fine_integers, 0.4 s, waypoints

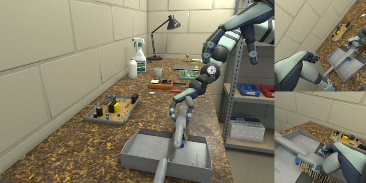R 570 110 70, -4 57 -82, 100 -2 -7, 30, tips 13 16 104, 20 58 105, 3 59 105, -10 57 102. L 470 261 311, 1 0 -100, -100 0 -1, 81, tips 13 10 103, 18 -89 104, 3 -89 105, -11 -90 102. Camera 555 720 394, 26 -90 -35, -96 -27 -2
56959,11041,6956,-18927,-18171,-5244,2970,1310,1624,10448,1959,5802,10541,310,5908,10516,-1031,5671,10159,46965,26115,31145,-22179,22184,-120,8060,1261,1030,10331,1775,-8900,10427,335,-8948,10526,-1056,-9013,10209

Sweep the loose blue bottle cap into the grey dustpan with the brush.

56970,11145,9620,-18917,-18154,-5224,1496,1703,5575,8693,1690,3364,9599,339,4586,10091,-1050,5245,10051,46958,26108,31199,-22172,22178,-119,8060,1260,1029,10332,1775,-8899,10427,335,-8948,10526,-1057,-9013,10209
